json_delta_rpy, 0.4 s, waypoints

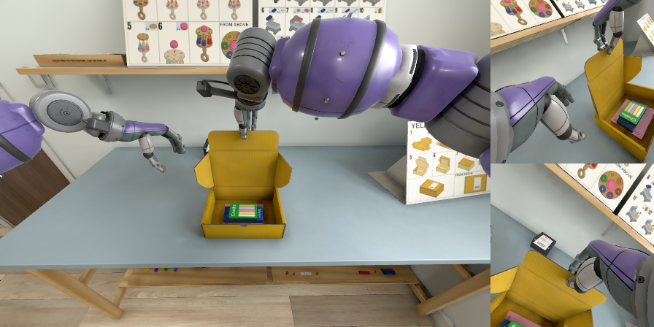R 617 4 279, 15 0 -99, 99 0 15, 1, tips 16 40 123, 21 56 125, 4 57 125, -12 59 122. L 576 206 223, 4 -31 -95, -89 41 -17, 62, tips 15 -8 125, 21 -85 125, 4 -86 125, -13 -86 122. Base. Head 0 36. Camera 193 0 478, 81 0 -58, 0 -100 0

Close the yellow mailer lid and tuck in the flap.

{"right": {"position": {"x": -1.9, "y": 0.0, "z": 0.2}, "rotation": {"roll": 0.0, "pitch": -0.5, "yaw": 0.0}, "grip": 0.00, "thumb": {"thumb_x": 0.8, "thumb_y": 9.8, "thumb_z": -3.9}, "index": {"index_x": -0.1, "index_y": -6.1, "index_z": -2.1}, "middle": {"middle_x": -0.3, "middle_y": -3.7, "middle_z": -1.7}, "ring": {"ring_x": 0.0, "ring_y": -7.2, "ring_z": 0.1}}, "left": {"grip": 0.64, "thumb": {"thumb_x": -0.4, "thumb_y": 0.4, "thumb_z": 0.0}, "index": {"index_x": 0.0, "index_y": -0.2, "index_z": 0.0}, "middle": {"middle_x": 0.0, "middle_y": -0.2, "middle_z": 0.0}, "ring": {"ring_x": 0.0, "ring_y": -0.2, "ring_z": 0.0}}, "base": {"forward": -0.1, "left": 0.2, "turn_left": 0.0}, "head": {"pan": -0.3, "tilt": 0.0}}
